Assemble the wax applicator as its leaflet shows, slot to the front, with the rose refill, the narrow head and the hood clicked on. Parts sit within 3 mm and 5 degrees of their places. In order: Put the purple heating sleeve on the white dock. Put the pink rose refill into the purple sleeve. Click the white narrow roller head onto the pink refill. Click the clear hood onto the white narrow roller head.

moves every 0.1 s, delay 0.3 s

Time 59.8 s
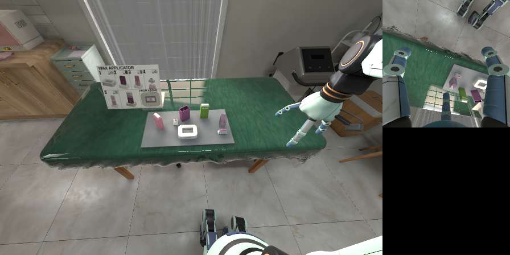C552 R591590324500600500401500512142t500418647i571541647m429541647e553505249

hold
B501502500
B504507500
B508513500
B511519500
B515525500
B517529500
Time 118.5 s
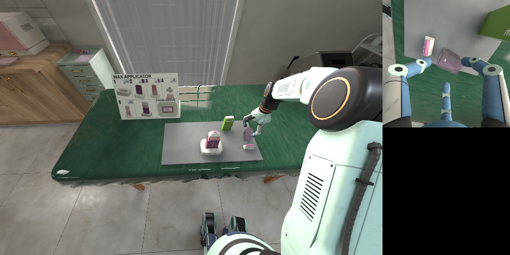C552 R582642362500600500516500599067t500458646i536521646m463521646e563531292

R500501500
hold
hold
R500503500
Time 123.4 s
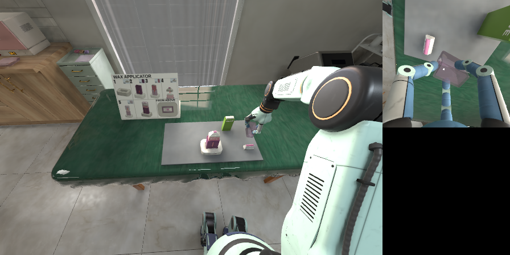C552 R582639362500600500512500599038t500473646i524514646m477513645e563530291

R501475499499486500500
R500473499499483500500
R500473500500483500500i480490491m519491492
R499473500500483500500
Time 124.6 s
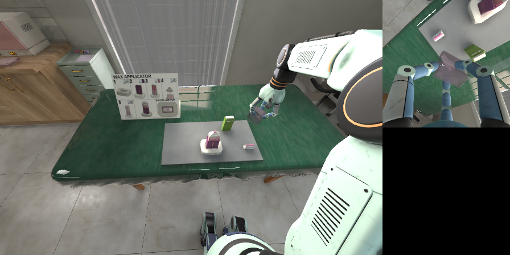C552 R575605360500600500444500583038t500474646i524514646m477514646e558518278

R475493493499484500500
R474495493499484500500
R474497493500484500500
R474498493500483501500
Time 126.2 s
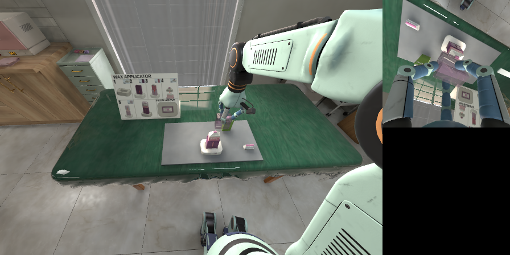C552 R532601347501600500400501499038t500474646i524514646m477514646e546511265

R494511499
R497510499
R499509500
R500508500m520491491
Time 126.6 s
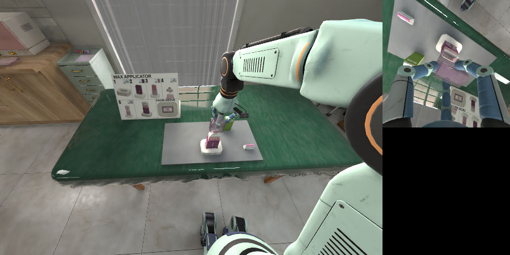C552 R528606346501600500400501493038t500474646i524514646m477514646e544511266

R500505500
R500503500
hold
hold
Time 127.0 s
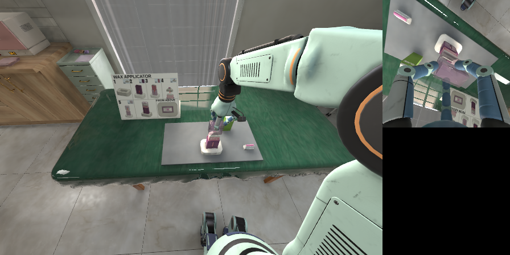C552 R527610345501600500400501493038t500474646i524514646m477514646e544512268

hold
R500501500
R501503499500501500500
R501505499501502501500
R501505500
R500504500
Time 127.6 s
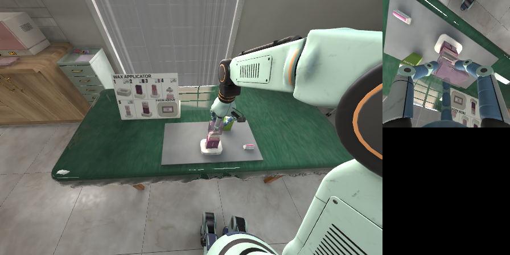C552 R527611345500600500400500493038t500474646i524514646m477514646e544512268

R500505500
R500505500
R500504500
R500504500
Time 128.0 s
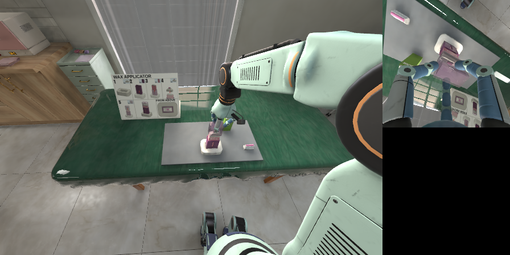C552 R527613345500600501400500495038t500474646i524514646m477514646e544512268

R500505500
R500505500
R500503500
R500502500
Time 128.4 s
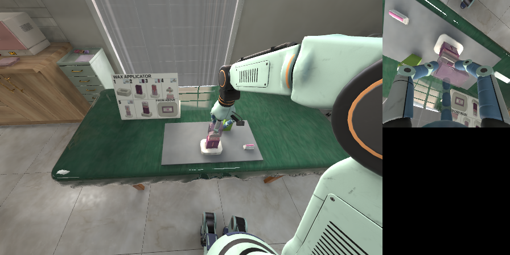C552 R527615345500600501400500495038t500474646i524514646m477514646e544513269

hold
hold
hold
R500501500t500521490i471484483m529486483
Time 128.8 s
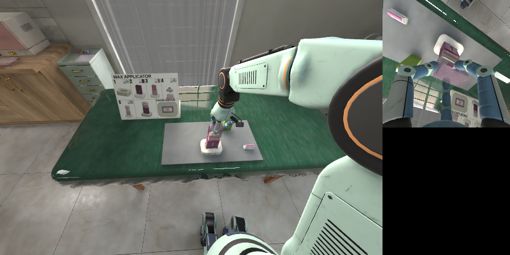C552 R527616345500600501400500495038t500474646i524514646m477514646e544513270

R500503500t500526487i466481478m534483478
R500506500i465481477
R499508500m534482478
R500508500
R500508500
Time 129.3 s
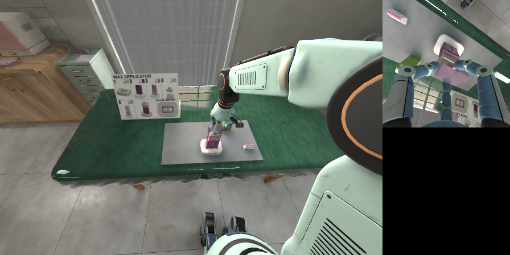C552 R527617345500600501400500495037t500475645i524514646m477514645e544513270

R500509500
R500509500
R500507500
R500504500
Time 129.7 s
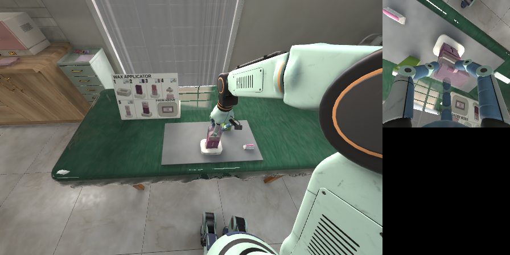C552 R527622345500600501400500495037t500475645i524514646m478514645e543514272

hold
hold
hold
R500501500
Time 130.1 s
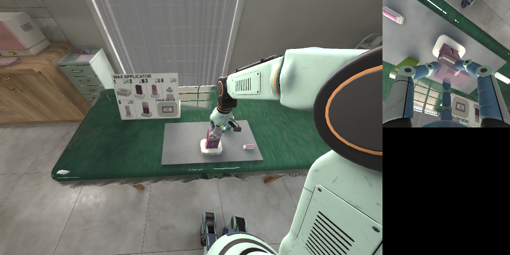C552 R527624345500600501400500495037t500475645i524514646m478514645e543515273

hold
R500502500i464482476
R500503500
R500504500
R500504500
R499505500
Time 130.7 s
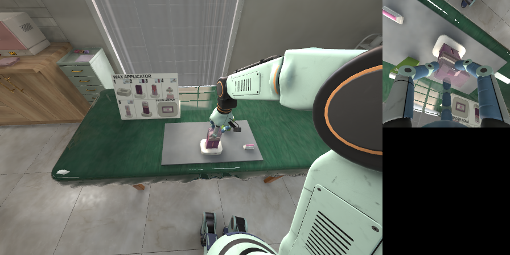C552 R527624345500600501400500495037t500475645i524514646m478514645e543515273

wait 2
Rt500522489i468485481m531484481
R500503500t500520491i470486484m529486484
R500502500t500518492i471487485m527487485
R499500499t500517493i472488486m526487486
R499498499i473488486m526488487
R500497500t500516493m525488487
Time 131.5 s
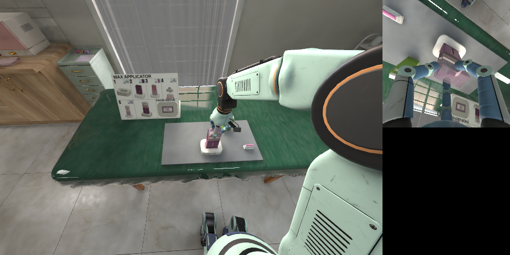C552 R527624346500600501400500495037t500475645i524514645m477514645e543515273

R500496500i474489487
R500496500
Rt501515494m525489488
hold
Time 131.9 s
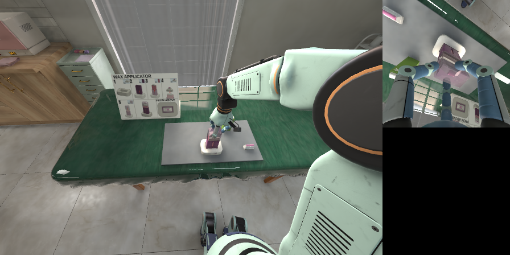C552 R527623345500600501400500495037t500475645i524514646m477514646e543515273

Rm524489488
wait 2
R500500500
R500501500
R500502500
R500502500
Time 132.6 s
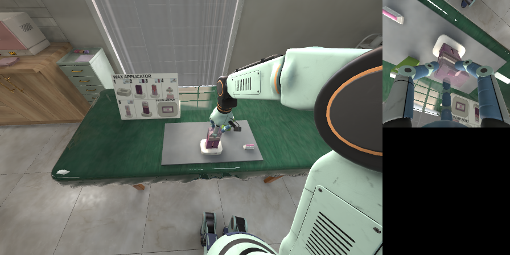C552 R527623345500600501400500495037t500475645i524514646m477514646e543515273

hold
R500500500
hold
hold
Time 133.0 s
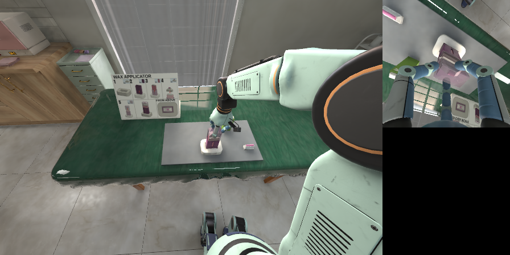C552 R527624346500600501400500495039t500474646i524515646m476514646e543515273

Rt500508497i486494495m513494495
Rt500501500i499500500m501500500
Rt500498500i502501500m498501500
Rt500496500i503502500m497502500
Rt500488500i509505500m491505500
Rt500478500i519511500m482511500
Rt500482500i515508500m485509500
Rt500489500i509505500m490505500
Rm497501500
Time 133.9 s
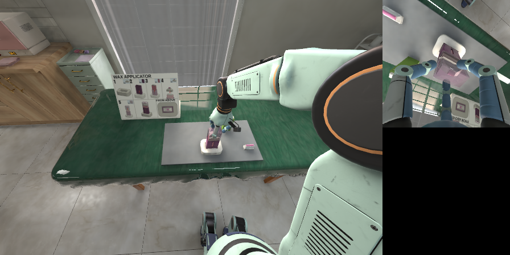C552 R527624346500600501400500495059t500463646i532519646m468519646e543515273

hold
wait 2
R500495500t500488500i511506500m490506500
R500488500t500485500i513507500m487507500
R500478500
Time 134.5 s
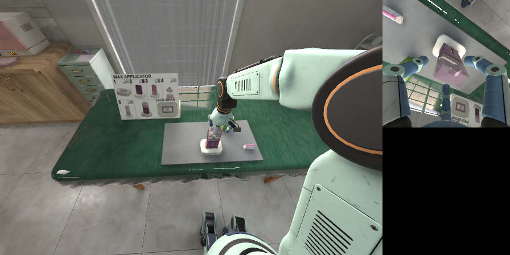C552 R527624346500600501400500495080t500452646i541524646m458524646e543515273

R500470499t500494500
R503466497
R508467495m499501500
R515471490
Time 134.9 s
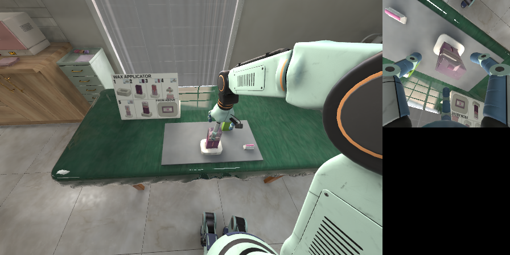C552 R527617345500600501400500495107t500438646i553531646m447530647e544513271

R522476486
R526481483
R527486483
R520491488
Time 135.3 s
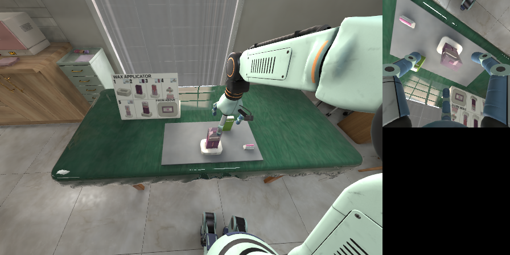C552 R534602341499600501400499495109t500437646i554531646m445531647e547508260

R512495493
R506498497
hold
hold
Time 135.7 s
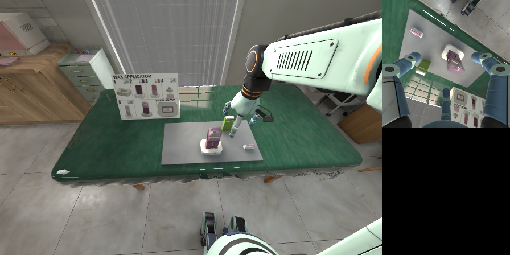C552 R542597336499600501400499495109t500437646i554531646m445531647e549506253

hold
hold
hold
hold
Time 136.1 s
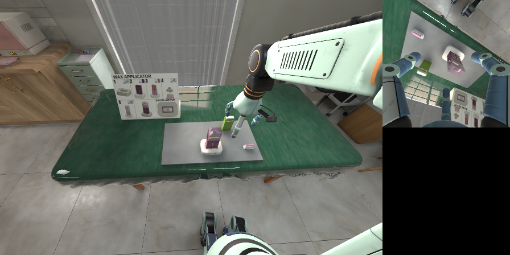C552 R543597336500600501400500495109t500437646i554531646m445531647e549506253

hold
hold
hold
hold
